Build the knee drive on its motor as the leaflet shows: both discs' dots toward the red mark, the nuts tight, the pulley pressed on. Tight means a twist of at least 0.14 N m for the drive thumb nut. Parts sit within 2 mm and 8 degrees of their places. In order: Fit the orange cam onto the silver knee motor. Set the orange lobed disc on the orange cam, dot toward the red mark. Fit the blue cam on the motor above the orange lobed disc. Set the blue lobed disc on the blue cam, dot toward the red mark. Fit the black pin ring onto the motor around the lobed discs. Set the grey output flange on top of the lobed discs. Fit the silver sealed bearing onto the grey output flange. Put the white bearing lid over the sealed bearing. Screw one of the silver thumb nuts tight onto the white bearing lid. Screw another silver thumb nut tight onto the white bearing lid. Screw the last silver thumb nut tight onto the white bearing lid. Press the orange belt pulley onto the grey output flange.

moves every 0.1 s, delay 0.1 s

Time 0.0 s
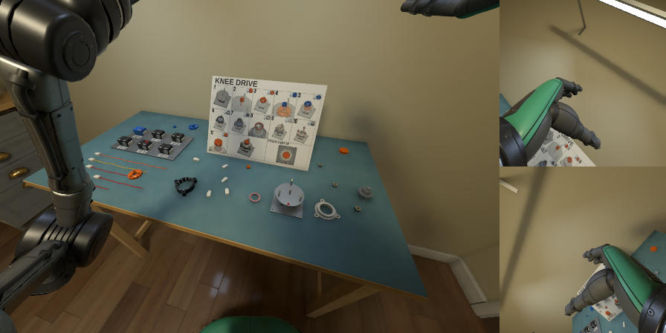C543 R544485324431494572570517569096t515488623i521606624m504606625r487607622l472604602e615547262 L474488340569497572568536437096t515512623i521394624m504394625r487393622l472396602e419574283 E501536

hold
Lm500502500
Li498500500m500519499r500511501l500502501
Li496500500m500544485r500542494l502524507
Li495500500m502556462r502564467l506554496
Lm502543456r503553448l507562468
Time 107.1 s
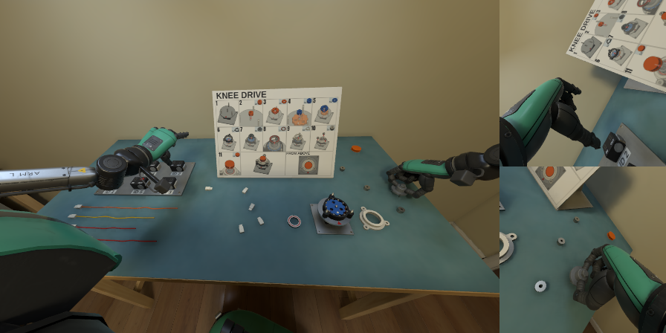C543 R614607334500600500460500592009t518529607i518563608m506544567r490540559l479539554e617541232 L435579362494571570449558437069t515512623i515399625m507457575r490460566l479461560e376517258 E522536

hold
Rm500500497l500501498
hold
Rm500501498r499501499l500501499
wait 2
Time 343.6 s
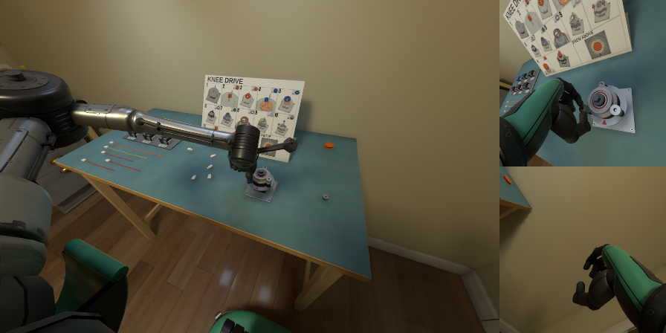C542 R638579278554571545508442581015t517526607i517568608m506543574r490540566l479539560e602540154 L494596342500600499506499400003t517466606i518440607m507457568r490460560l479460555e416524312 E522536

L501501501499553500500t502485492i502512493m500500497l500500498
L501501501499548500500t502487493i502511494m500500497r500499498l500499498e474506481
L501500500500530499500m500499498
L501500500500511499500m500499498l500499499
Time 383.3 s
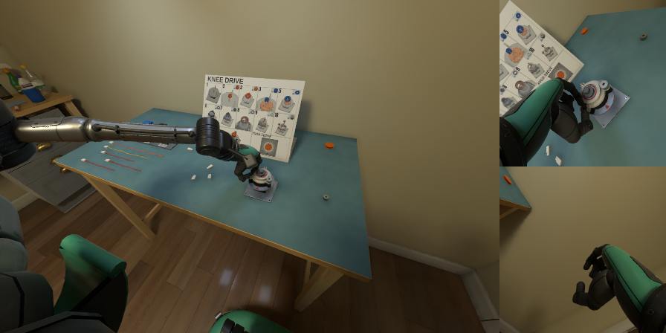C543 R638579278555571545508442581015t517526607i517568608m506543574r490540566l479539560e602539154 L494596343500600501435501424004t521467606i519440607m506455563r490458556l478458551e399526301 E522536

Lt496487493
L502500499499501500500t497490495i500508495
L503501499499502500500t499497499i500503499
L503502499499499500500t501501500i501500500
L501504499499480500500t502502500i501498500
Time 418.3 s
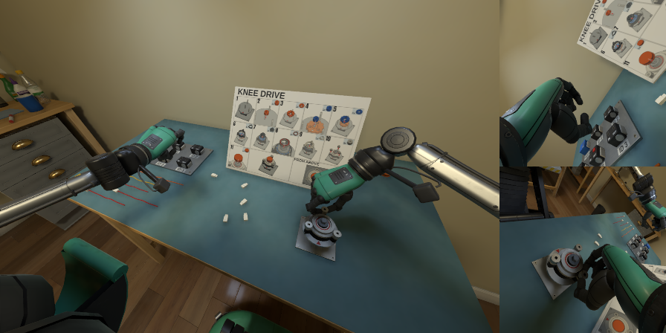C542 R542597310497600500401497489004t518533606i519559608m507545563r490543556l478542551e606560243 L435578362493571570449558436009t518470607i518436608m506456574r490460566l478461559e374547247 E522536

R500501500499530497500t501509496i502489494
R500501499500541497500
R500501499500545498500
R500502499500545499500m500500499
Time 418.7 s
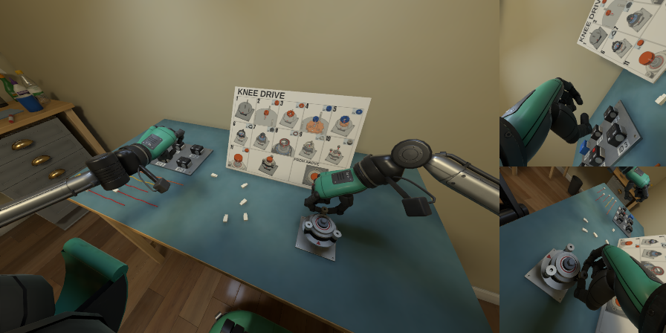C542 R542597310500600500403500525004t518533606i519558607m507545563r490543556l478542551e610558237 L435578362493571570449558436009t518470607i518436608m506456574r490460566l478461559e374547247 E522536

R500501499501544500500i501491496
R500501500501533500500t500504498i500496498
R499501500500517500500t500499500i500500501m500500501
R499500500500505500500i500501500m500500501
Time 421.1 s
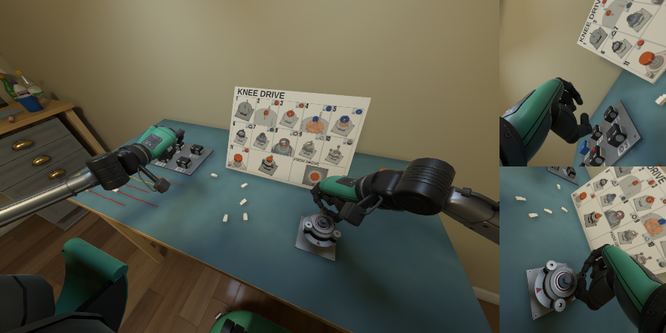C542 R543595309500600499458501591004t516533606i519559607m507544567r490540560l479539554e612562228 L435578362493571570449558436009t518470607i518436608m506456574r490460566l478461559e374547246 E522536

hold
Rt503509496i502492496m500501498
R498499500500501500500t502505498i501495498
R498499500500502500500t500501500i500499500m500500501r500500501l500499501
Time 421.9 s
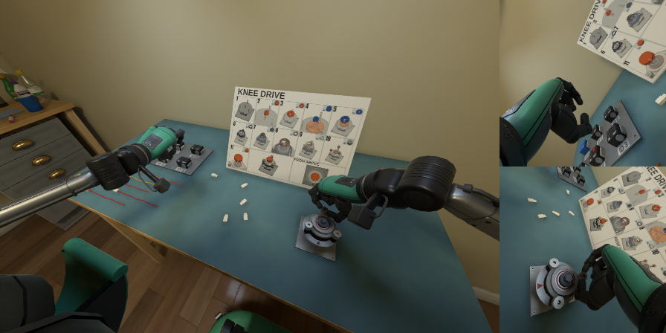C542 R543595309500600500441500581006t516531607i518561608m507544565r490541558l478539553e613561228 L435578362493571570449558436009t518470607i518436608m506456574r490460566l478461559e374547247 E522536

R498499502500443501500
R498499501500442501500
R498499501499441501500
R498499500499440501500
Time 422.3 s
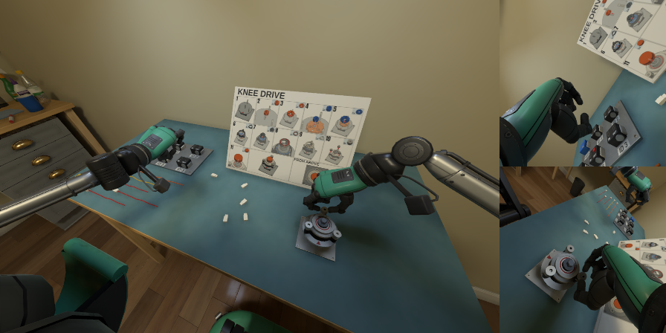C542 R542595309501600501401501511008t517530606i518562607m507544565r490541558l478539553e609561237 L435578362493571570449558436009t518470607i518436608m506456574r490460566l478461559e374547246 E522536

R498499500499448501500t501500500i500497501m499500509r500499508l501500507
R498499500500471500500t501504499i500497499r500499507l501500506
R500499499500498499500t502513495i502490495m500500505r499500504l500500503
R502500499499528499500t503521489i504483489m500500497r500501498l500501498
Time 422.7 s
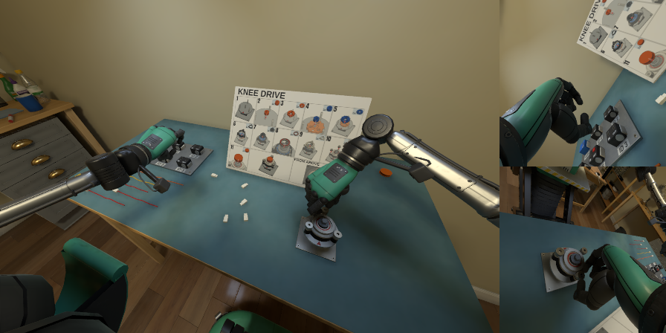C543 R541595310499600500410500455006t517530606i518560608m506543572r491540564l479539558e599560251 L435578361493571570449558436009t518470607i518436608m506456574r490460566l478461559e374547246 E522536

R502500499499548499500t503521488i504483489m500500497r500500497e526503466
R502500498500556499500t503521489m500500497r500500497l501501498
R501500498500558500500t503520489i503483490m500500497r500500497l501501498
R500501498500557500500t503518490i503484491l500501498
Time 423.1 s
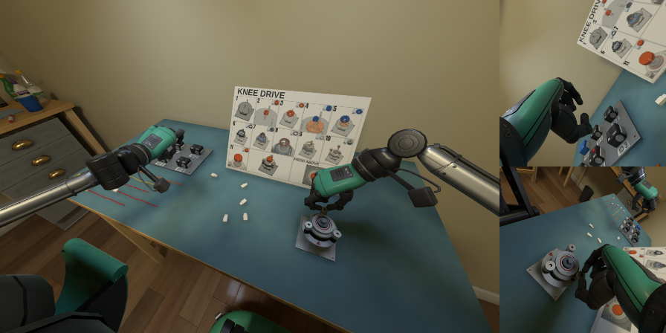C542 R542595310501600500402501521003t516534606i518559607m506543569r490540561l479540556e607561240 L435578361493571570449558436009t518470607i518436608m506456574r490460566l478461559e374547246 E522536

R500501498501556500500t505515491i503486492m500500497r500500497l500500498
R499501497501555500500t504514492i501488493m500500497r500501497l500500498
R499501497501551500500t503510495i501491496m500500498r500500498
R498501498500534500500t501504499i501497499m500500501r500500501l500501500
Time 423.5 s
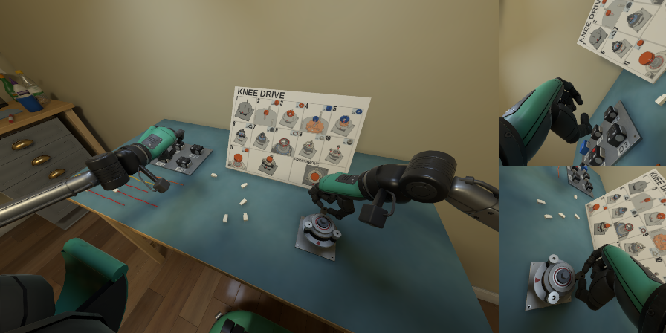C542 R543595310500600500447500585003t515533606i518559607m506543565r490541558l479541553e613560229 L435578361493571570449558436009t518470607i518436608m506456574r490460566l478461559e374547246 E522536

R497501499500512500500t500499500i501500500l500500501
R496501499500483500500i500502500
R496501500500460500500t500498501i500502500l500500501e504488501
R498500502500449500500t500498500i500502500e501488509
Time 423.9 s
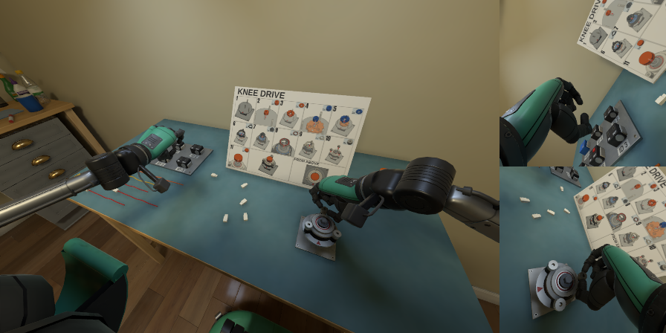C542 R542595309500600500448500585005t515532607i519561607m506543567r490540559l478541554e613561228 L435578361493571570449558436009t518470607i518436608m506456574r490460566l478461559e374547247 E522536

R499499502500446501500i501501500
R498500502499445501500
R498499501500443501500t500500499
R498499500500441501500
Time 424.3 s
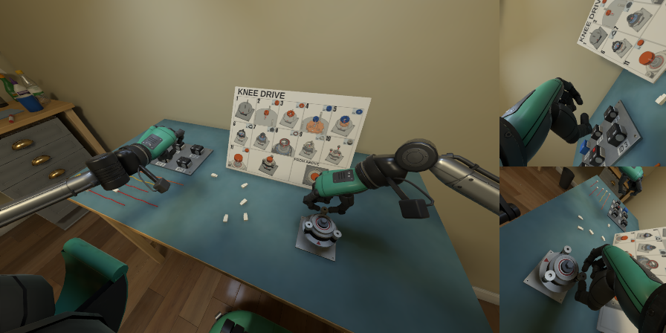C542 R542595310501600500403501524008t515530607i519562607m506543567r490540559l478541554e611559235 L435578361493571570449558436009t518470607i518436608m506456574r490460566l478461559e374547246 E522536

R498499499499440501500t503501499m500500503r500500503l501499502e471492544
R498499499499456500500t503503500i499500500m500500508r500500507l501498505
Rt503507498i500494498m500500506r500500505l501498504
R501500499499511499500t502515493i501486492m500500501r499501500l500500501
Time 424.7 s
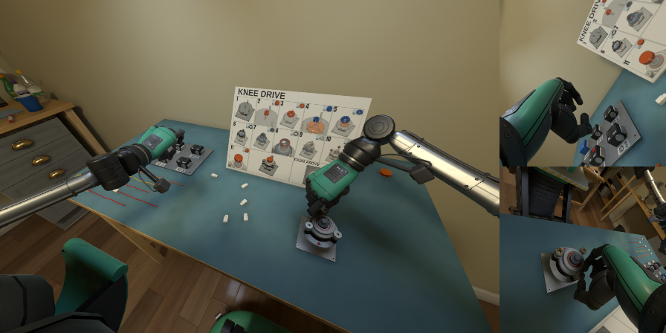C543 R541595309500600500411500455006t517531606i519562608m506543572r491540564l479539557e601557251 L435579361493571570449558436009t518470607i518436608m506456574r490460566l478461559e375547246 E522536

R502500499500538499500t503522487i504480487m500500497r500500497l500500497
R502500498500553499500t503521488i504484490e529500461
R502500498500558500500t503519489i503485491m500500497r500500497l501501498
R501500498500558500500t504518490m500500497r500500497l501501498
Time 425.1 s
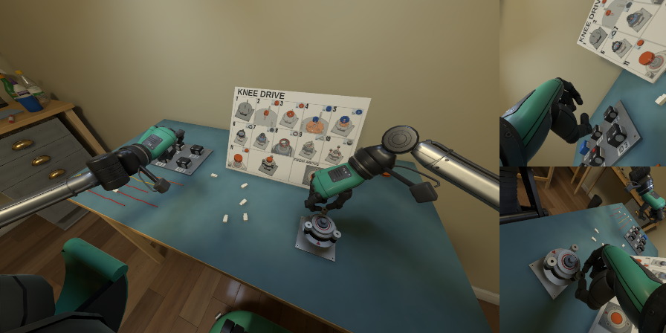C542 R542595310501600500400501509003t516533606i518559607m506543570r491540562l479539556e607558243 L435578362493571570449558436009t518470607i518436608m506456574r490460566l478461559e374547246 E522536

R500501497500556500500t504517490i503486492m500500497l501501498
R499501497501555500500t504514492i502488494m500500497r500500497l500500498e507510476
R499501497501557500500t504513492i502489494m500500497l500500498e498522486
R498500498501546501500t504512493i502490495m500500497r499501498l500500498
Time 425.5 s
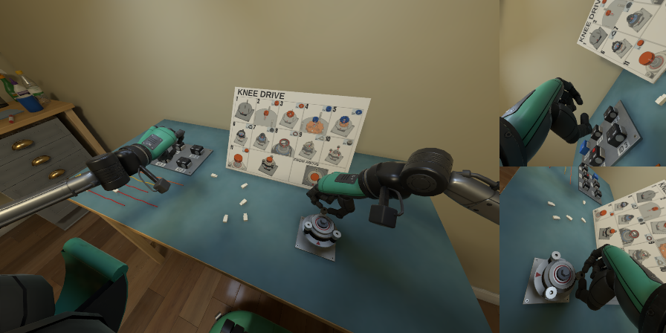C542 R543595310501600500438501578003t515533606i520559607m506543566r491540559l479540553e614558230 L435578362493571570449558436009t518470607i518436608m506456574r490460566l478461559e374547247 E522536

R497500498501524501500t504511494i500491495m500501498l500501498
Ri499491496m500501498r500501499
Rt504510495i500492496r500501499
Rt504509495m500501499r500501499
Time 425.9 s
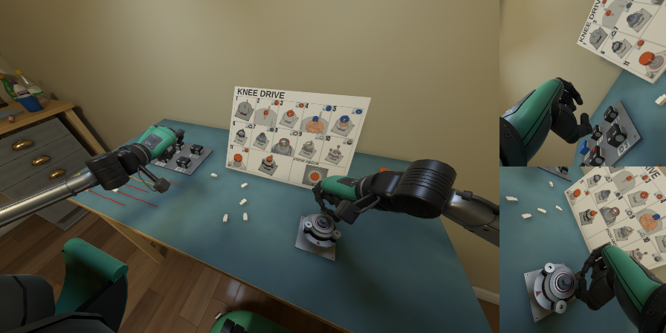C542 R543595309500600500465500594003t516533606i518559607m506544563r490541557l479541551e612562228 L435578361493571570449558436009t518470607i518436608m506456574r490460566l478461559e374547246 E522536

R496500499500501500500t502505497i501496498
R495500499500502500500t499500500i501500500m500500501r500499501
R494501499500490500500t500499500i500501500r500499501
R494501499499467500500t501498500i500502500
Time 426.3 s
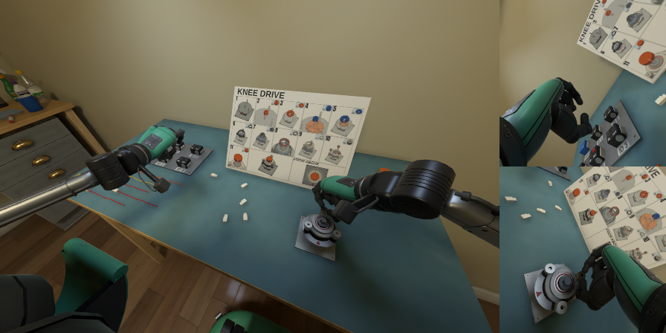C542 R543595309500600500465500594004t514533607i519560607m506545563r490541557l478541551e612562228 L435578361493571570449558436009t518470607i518436608m506456574r490460566l478461559e374547246 E522536

R496500500499450500500t502498500
R498499502500445501500
R498499502501444501500t501499500
R498499502500442501500
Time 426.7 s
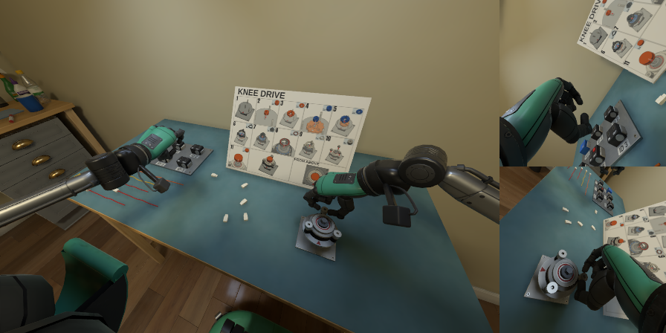C542 R542595309501600499413501549008t517530607i519561607m506544564r490541557l478541551e612560231 L435578361493571570449558436009t518470607i518436608m506456574r490460566l478461559e374547247 E522536

R498499502500441501500t499500499
R497499501499440501500
R497499500499450501500t501502499m500499510r500499509l500498509
R498499500499474500500t502509496i501493497m500499509r500499507l500498507
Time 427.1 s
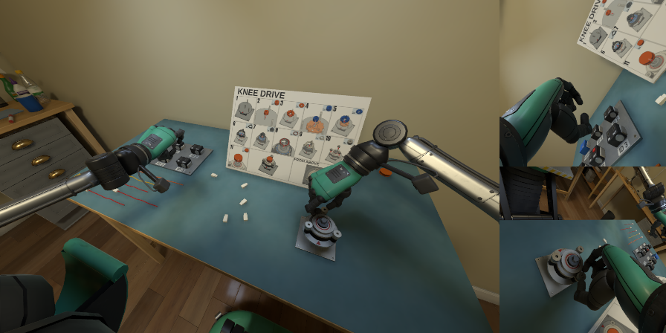C543 R541595309500600500406500467008t516530607i519561607m506544564r490541557l479541551e603561246 L435578361493571570449558436009t518470607i518436608m506456574r490460566l478461559e374547246 E522536

R500499499500502499500t503517492i502486493m500500505r500500504l500499504
R501500498500530499500t503524486i504480487m500500497r500500497l501501498
R501500498500549499500t503521489i503485491m500500497r500500497e527502464
R501501498500557499500i503486492m500500497r500500497l501501498
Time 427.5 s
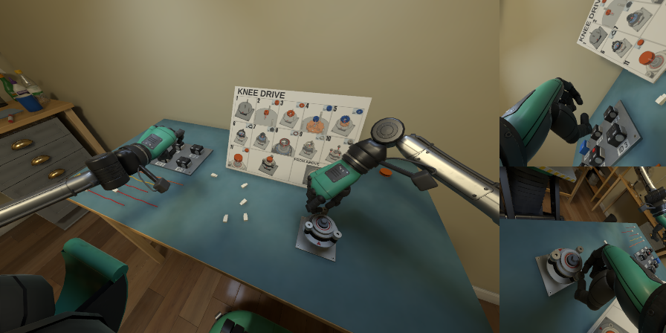C543 R541595310500600500404500472004t516531606i519558606m506544571r490540563l478540557e602561248 L435578361493571570449558436009t518470607i518436608m506456574r490460566l478461559e374547246 E522536

R501501497500558499500t504518490i502487492m500500497r500500497l500500498
R500501497500557500500t505516491i502488493l500500498
R499502496500556500500t506513493i501490495m500500497r500501497l500500498
R498501495500555500500t507511494i497492495m500500497l500501498
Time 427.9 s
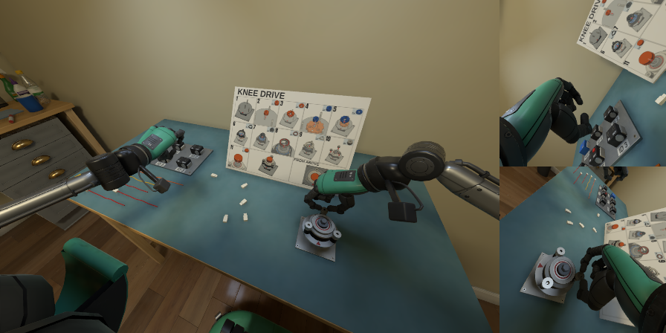C542 R543595310501600500414501552003t513533607i523558607m506543567r490540559l479540554e611560232 L435578361493571570449558436009t518470607i518436608m506456574r490460566l478461559e374547246 E522536

R497501495501550500500t506507496i497493496m500500498l500500499
R497501497501533500500t501502499i502498499m500500501r500499501l500500501
R496501498500509501500t499499500i505499500m500500502
R494501498500480500500t499498500i504500500
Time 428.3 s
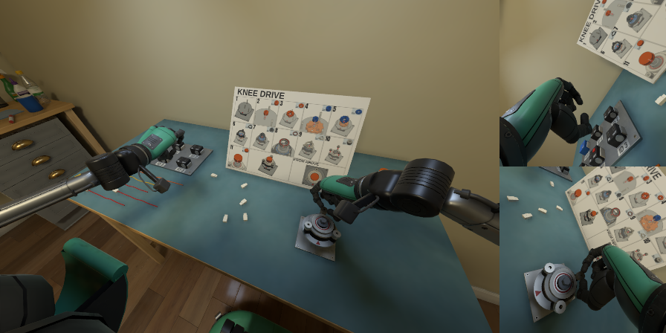C542 R543595309500600500465500594003t513533607i522559607m506543565r491540558l478541553e612561229 L435578362493571570449558436009t518470607i518436608m506456574r490460566l478461559e374547247 E522536

R495501499500458500500t500497501i502501500e504489502
R498500501500448500500t501498500i501502500e500489510
R499499502500447501500t503499499i499503500m500500503r500500502l500500502
R498499502500445501500t503499499m500500504r500500503
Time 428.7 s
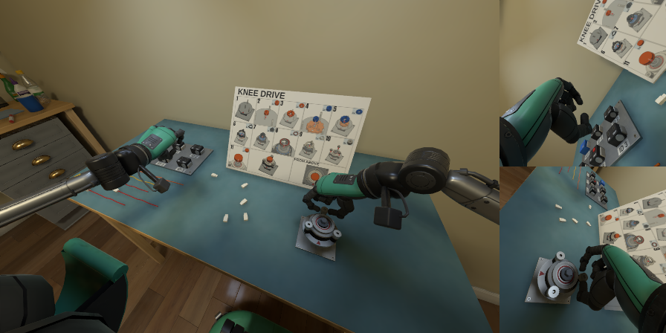C542 R542595309501600500419501558007t512530607i525560607m506544566r491540559l478541554e613558230 L435578362493571570449558437009t518470607i518436608m506456574r490460566l478461559e374547247 E522536

R498499501500442501500t503500499i498502500m500500503r500500502
R498499501500441501500r500500502l500499501
R497499500499441501500t504500499i498501500m500500505r500500505l501499504e471492544
R498499499499459500500t502501499i495500500l501499504
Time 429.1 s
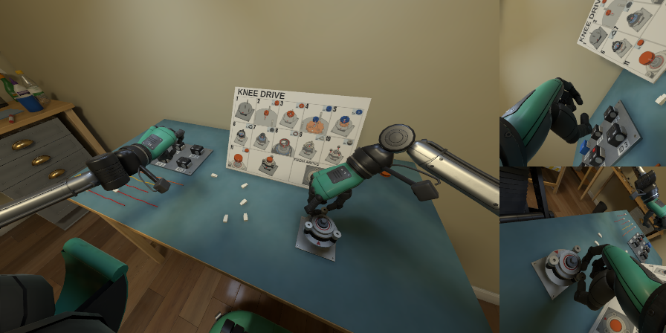C542 R541595309500600501402500479009t516529607i523562607m506543570r491540562l478540556e605559244 L435578362493571570449558436009t518470607i518436608m506456574r490460566l478461559e374547246 E522536

Rt502508497i497494498m500500502r499501502l501500502
R501500499500514499500t501516493i500486493m500500497r499501498l500500498
R501500499500540499500t502523488i503481488r500500497
R501500499500554499500t503523487m500500497r500500497e528500461
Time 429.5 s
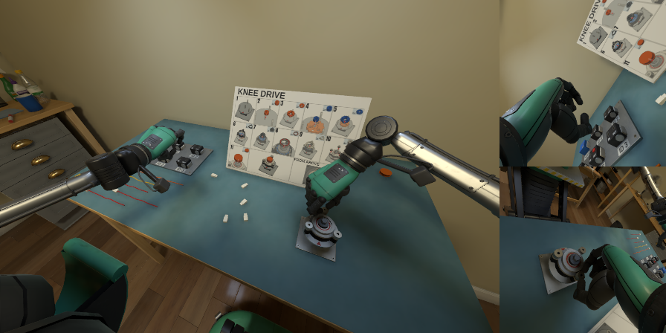C543 R541595310500600500404500471005t517531606i520558606m506543572r490540564l479540558e602557250 L435578361493571570449558436009t518470607i518436608m506456574r490460566l478461559e374547246 E522536

R501501498500558500500i502483489m500500497r500500497l501501498
R500501498500557500500t504522488i503483490m500500497r500500497l501501498
R499501497500556500500t503521488i503484490m500500497r500500497l501501498
R498502497500556500500t503518489i503486491m500500497r500501497l500500498e507511477
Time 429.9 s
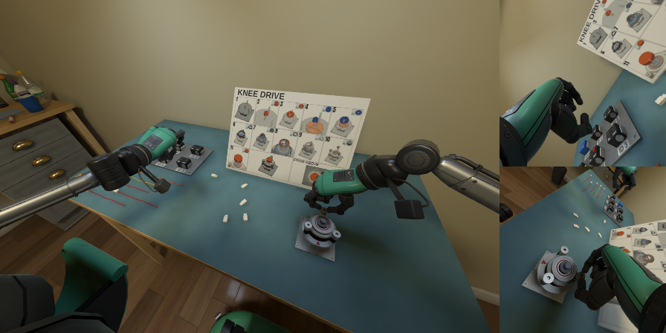C542 R542595310501600500413501550004t517532607i518559607m506543568r490540561l479540555e612557235 L435579362493571570449558436009t518470607i518436608m506456574r490460566l478461559e374547247 E522536

R498502497501557500500t504516491i503487493m500500497l500500498e497523488
R498501498501543500500t504514492i502489494m500500497r500501497l500500498
R497501499501521500500t504513493i502490495m500501498l500501498
Rt504512493m500501498r500501498
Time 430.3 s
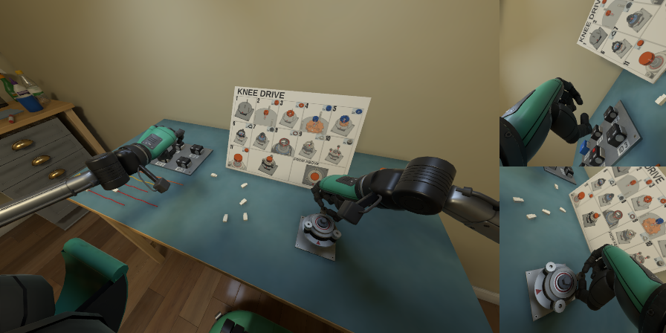C542 R543595309500600500463500593004t515533607i518559607m507543564r490541558l479541553e612561229 L435578362493571570449558436009t518470607i518436608m506456574r490460566l478461559e374547247 E522536

Rt504511494i502491496m500501499l500501499
Rt504510495i502492496m500501499
R496501499500501500500t502505497i501496498
R496502498500502500500t499500500i499500500m500500501
R496503498500488500500t499499500i499501500m500499501
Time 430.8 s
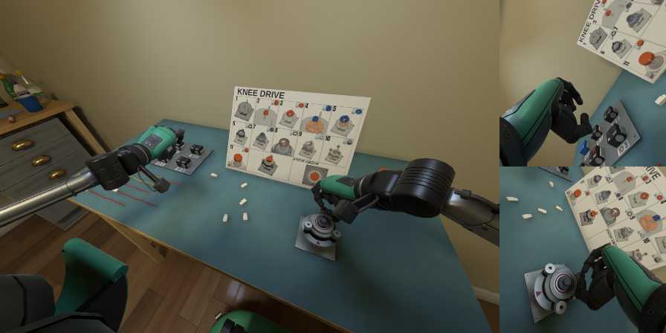C542 R543595309500600500465500594004t516533607i519559607m506545563r490542556l478542551e612562229 L435578361493571570449558436009t518470607i518436608m506456574r490460566l478461559e374547247 E522536

R496503499499465500500t500498500i499502500
R498501501499450500500t501498500
R498499502500445501500t501498500
R499499502500443501500
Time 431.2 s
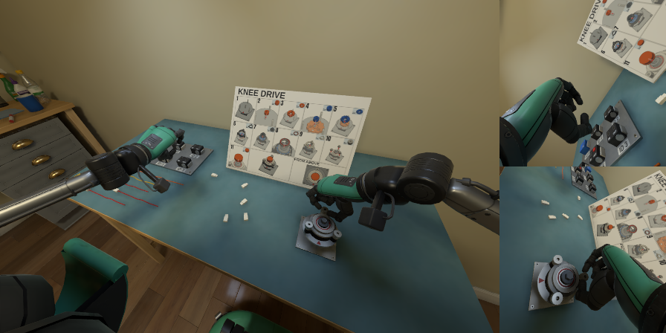C542 R542596309501600499430501572007t515531607i518561607m506544564r490542556l478542551e613560230 L435578362493571570449558437009t518470607i518436608m506456574r490460566l478461559e374547247 E522536

R499499502500442501500
R498499501500441501500
R497499500500440501500
R498499500499452501500t502501499m500499511r500498510l501497508
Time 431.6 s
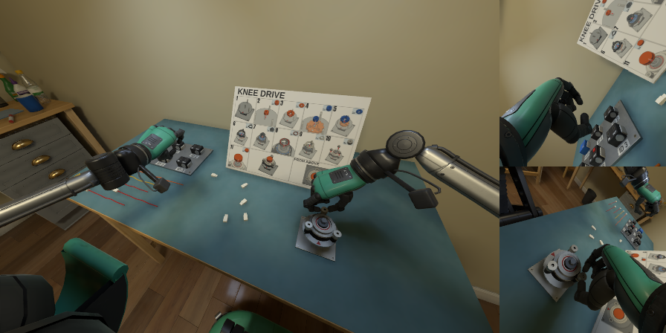C542 R542595309501600500400501507008t516529607i518561607m506544564r490542556l478542551e606561242 L435578361493571570449558436009t518470607i518436608m506456574r490460566l478461559e374547246 E522536

R499499500499476500500t503507497i501496498m500499509r500499509
R500499499499505499500t503515493i502488494m500500505r500500505l500499504
R501500498500533499500t503522488i504482489m500500498r500501498l500501498e519502476
R501500498500551499500t503522487i503484490m500500497
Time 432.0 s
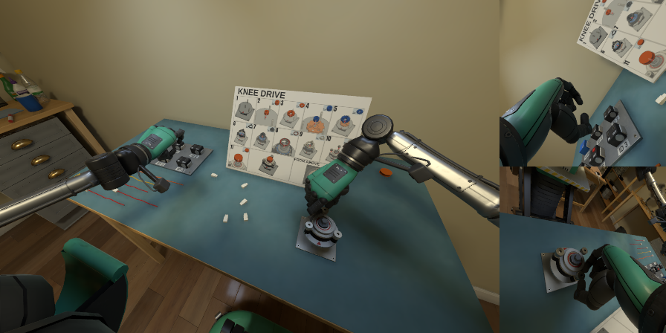C543 R541595309500600500409500460004t517531606i519558605m507543572r490540564l479539558e600560250 L435578361493571570449558436009t518470607i518436608m506456574r490460566l478461559e374547246 E522536

R501500498500557499500t504523487i504483490m500500497r500500497l501501498
R501501497500558500500t504522487i503484490m500500497r499500497l501501498
R500501496500557500500t505520488i503485491m500500497l500501498
R500501496500556500500t505517490i503487493m500500497r500501497l500500498
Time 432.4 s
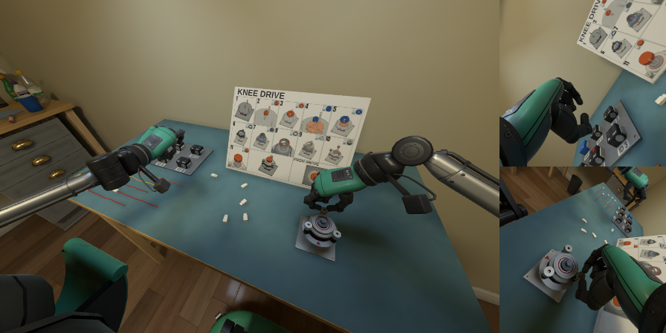C542 R542595310501600500406501535003t515533607i519558606m507543568r490541560l479541555e610561235 L435578362493571570449558436009t518470607i518436608m506456574r490460566l478461559e374547246 E522536

R499501496500555500500t505514491i502488494m500500497r500501497l500500498
R498501496501549500500t504510495i502492497m500500499r500500499
R497501497501530500500t500502499i500498499m500500501r500499501l500500501
R496501498500506500500t500499500i500501500m500500502
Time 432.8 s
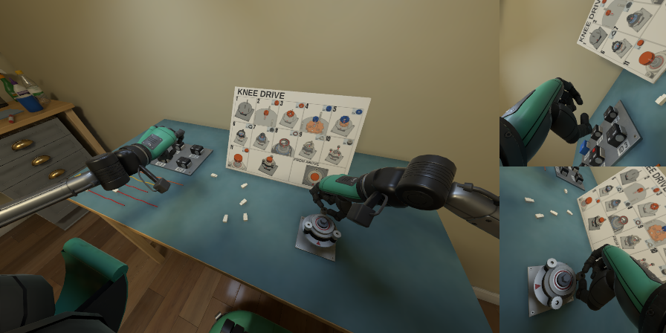C542 R543595309500600500457500590003t515533607i518559606m507543565r490541557l479541552e613561228 L435578362493571570449558436009t518470607i518436608m506456574r490460566l478461559e374547246 E522536

R496502498499477500500t500498500
R496501499500457500500t501498500i500501500e504487503
R498499501500448500500e500488511
R499499502500446501500t500499500
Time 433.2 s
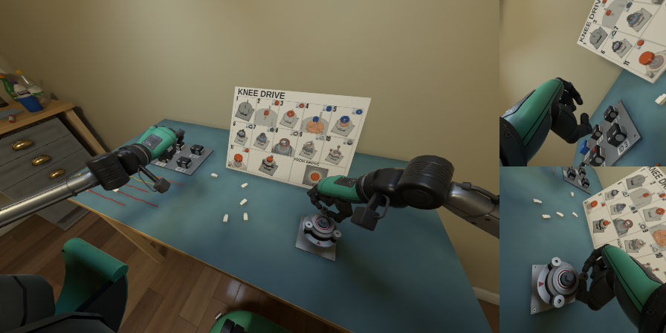C542 R542596309500600499437501578006t514531607i518560607m507543567r490540559l478541554e614559229 L435578362493571570449558436009t518470607i518436608m506456574r490460566l478461559e374547247 E522536

R499499502500444501500
R498499501500443501500
R497499501500441501500t499500499
R497499500499442501500t503501499i500500501m500500508r500500507l501498506e471492543
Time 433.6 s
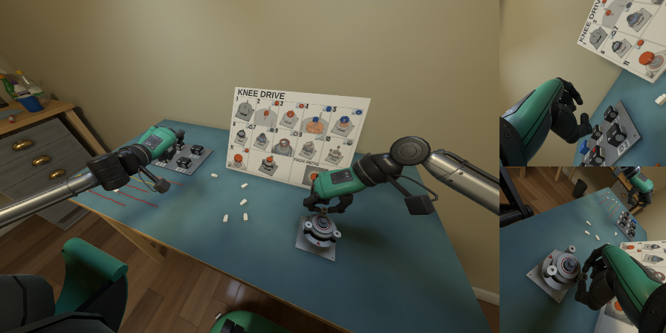C542 R542596309501600500400501509007t514530607i518561607m507543567r490540559l478541554e608559240 L435578362493571570449558436009t518470607i518436608m506456574r490460566l478461559e374547247 E522536

R498499500499461500500t503505498i500498500m500500507
R500499500499487500500t504514494i502490496m500501503r500500503l500499503
R501500499500517499500t503521489i503483490m500500497r500501498l500501498
R501499498500542499500t504522487i504483489r500500497l501500497e524501470
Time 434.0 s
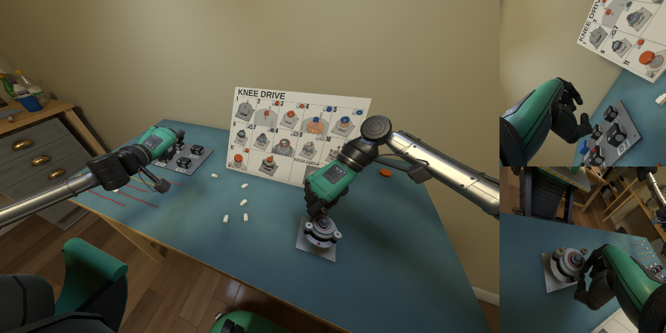C542 R541596309500600500410500456004t517531606i519558607m507543573r490540565l479539559e601557251 L435579362493571570449558436009t518470607i518436608m506456574r490460566l478461559e375547246 E522536

R501500498500555499500t503519490i502485491m500500497r500500497l501501497
R501500497500558499500t505517491i502488493m500500497r500500497
R500500497500557499500t505515492i502489494m500500497l500500498
R500501496500556500500t505512494i500491495m500500497r500500497l500500498
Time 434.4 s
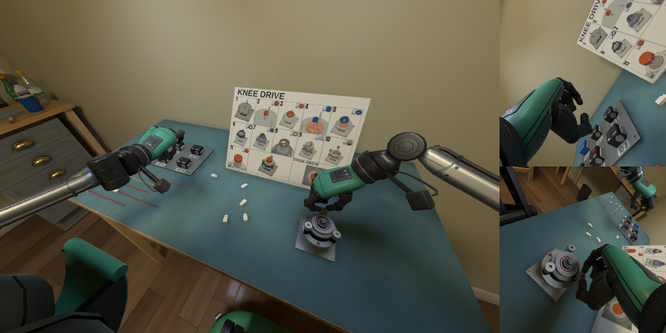C542 R542596310501600500403501524003t514533607i520558607m507543568r490540561l479540555e610557238 L435578362493571570449558436009t518470607i518436608m506456574r490460566l478461559e374547247 E522536

R499501495501556500500t505510495i499493496m500500497l500500498e506512478
R499501496501556500500t505509495i501494497r500501497l500501498e497522488
R498500497501542501500t505507496i501494497m500501498l500501498
hold
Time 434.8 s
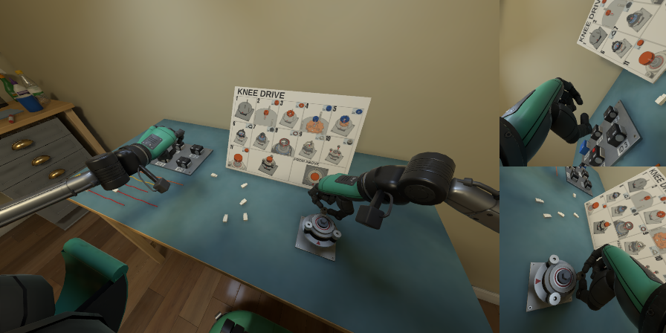C542 R543595309501600500441501581003t514533607i518559607m507543565r491540558l479540553e613560228 L435578361493571570449558436009t518470607i518436608m506456574r490460566l478461559e374547246 E522536

R496499498501505500500m500501499r499501499l500501499
R496499499500501500500m500501499
R499499500500500500500
hold
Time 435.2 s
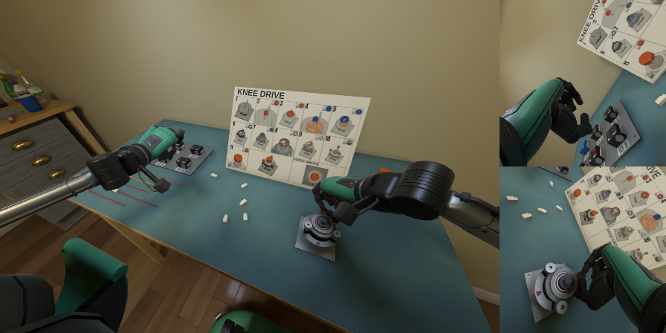C542 R543595309500600500465500594004t516533607i518559607m507544563r490542556l478541551e612562228 L435578361493571570449558436009t518470607i518436608m506456574r490460566l478461559e374547246 E522536

hold
hold
hold
R500500500500500500500
